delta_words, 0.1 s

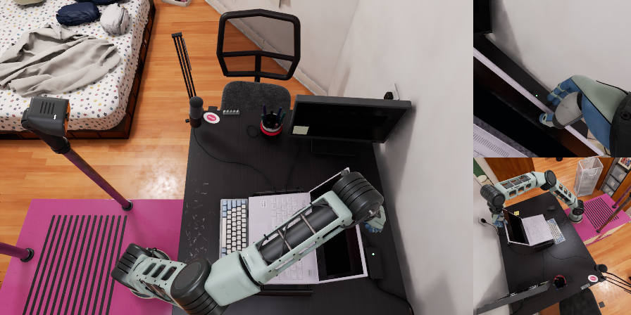R 306 827 240, -17 98 0, 98 17 -1, 27, tips 13 20 105, 17 60 105, 3 60 105, -10 61 102, -23 62 92. Camera 1196, -3 88 47, 100 4 0

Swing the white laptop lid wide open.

R right 3 up 12 near 1 tipright 1 close 16t501507499i500501500m500500500r500501500l500500500
